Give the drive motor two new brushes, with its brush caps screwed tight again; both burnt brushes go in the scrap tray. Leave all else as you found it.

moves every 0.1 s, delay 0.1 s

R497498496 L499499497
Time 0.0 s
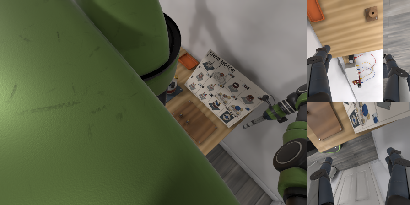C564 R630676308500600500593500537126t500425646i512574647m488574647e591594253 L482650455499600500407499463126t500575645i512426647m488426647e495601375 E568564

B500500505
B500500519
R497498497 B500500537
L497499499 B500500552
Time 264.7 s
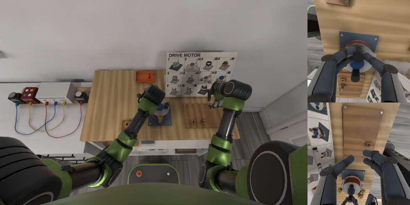C562 R578679346500600499522499402020t500481645i512518646m488518647e558655253 L500691348500600501498499600018t500519645i512484647m488484646e455654260 E500562

hold
Lt500492498i500506498m500505499
Lt500497499i500503499m500502499
Lt500501500i500499500m500499500
Lt500502500i500498500m500498500
Lt500503500i500497500m500497500
hold
Li500498500m500498500
Li500497500m500498500
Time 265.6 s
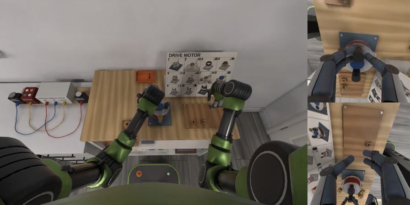C562 R578679346500600499522499402020t500481645i512518646m488518647e558655253 L500690348500600502498498600026t500523645i512480647m488480646e455654260 E500562

hold
Lm500498500
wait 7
L500500499500497500500
L500500499500489500500
L500499499500479500500
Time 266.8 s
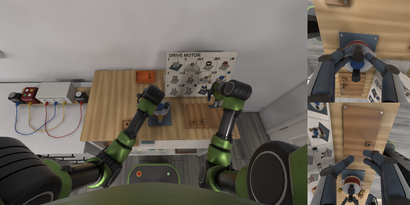C562 R578679346500600499522499402020t500481645i512518646m488518647e558655253 L500691348500600502496498600028t500523645i512478647m488478646e455654261 E500562

L500499499500473500500
L500499499500471500500
L499500499500470500500
L499499499500473500500
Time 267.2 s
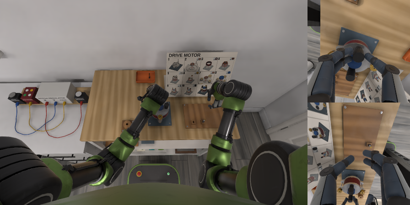C562 R578679346500600499522499402020t500481645i512518646m488518647e558655253 L500691348500600501467499595028t500523645i512478647m488478646e458653263 E500562

L500499499500481500500
hold
hold
L499499499
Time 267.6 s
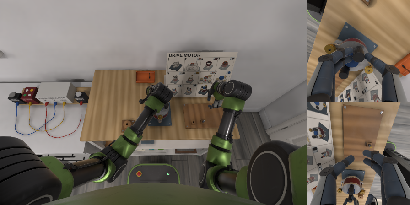C562 R578679346500600499522499402020t500481645i512518646m488518647e558655253 L500691348500600501449499586028t500523645i512478647m488478646e459653265 E500562

hold
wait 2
Lt500495500i500505500m500504500
hold
Li500505500
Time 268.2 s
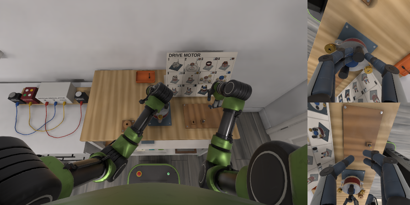C562 R578679346500600499522499402020t500481645i512518646m488518647e558655253 L500690348500600501448499586025t500521645i512480647m488479646e459652265 E500562

Lt500501500i500505500m500504501
Li500501500m500504501
Lm500504500
Lm500506500
L499500499t500497499i500504499m500502499
Lt500493498i500506498m500504498
Lt500491497i500508497m500506497
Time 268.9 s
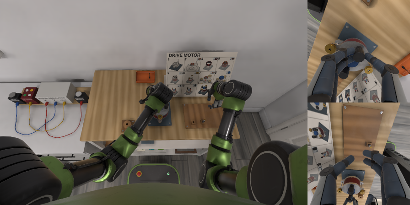C562 R578679347500600499522499402020t500481645i512518646m488518647e558655253 L500690348500600501448499586020t500521645i512484647m488485647e459652265 E500562

Lt500493498i500506498m500505498
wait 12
L499499499501503500500
L499499499500512500500
L499499499500521500500
L499499499500527500500
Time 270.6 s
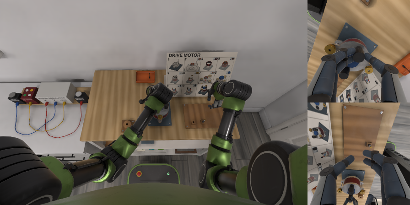C562 R578679346500600499522499402020t500481645i512518646m488518647e558655253 L500691348500600501455499589019t500520645i512484647m488485647e458653264 E500562

L499499499500529500500
L499499499501530500500
L499499499501527500500
L499499499501518500500
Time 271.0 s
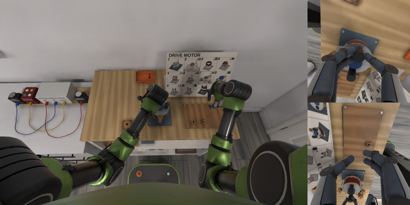C562 R578679346500600499522499402020t500481645i512518646m488518647e558655253 L500691348500600501482499598019t500520645i512484647m488485647e456654262 E500562

hold
hold
L499499499500501499500
hold
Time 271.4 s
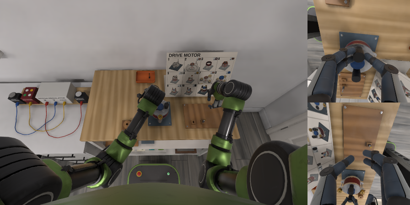C562 R578679346500600499522499402020t500481645i512518646m488518647e558655253 L500691348500600502498498600019t500520645i512484647m488485647e455654260 E500562

hold
Lt500495499i500505499m500504499
Lt500498499i500502499m500502499
Lt500501500i500499500m500499500
Lt500502500i500498500m500498500
Lt500503500i500497500m500497500
Lt500503500i500497500m500497500
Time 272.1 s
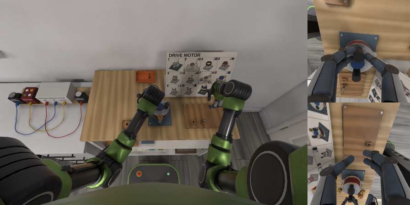C562 R578679346500600499522499402020t500481645i512518646m488518647e558655253 L500690348500600502498498600023t500522645i512482647m488483647e454654260 E500562

Lt500502500
Lt500499500i500497500m500496500
Lt500499500
hold
hold
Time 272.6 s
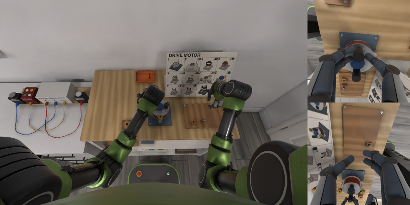C562 R578679346500600499522499402020t500481645i512518646m488518647e558655253 L500690348500600502498498600027t500523645i512479647m488479647e454654260 E500562

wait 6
L500500499500497500500
L500500499500487500500
L500500499500477500500
L500499499500470500500
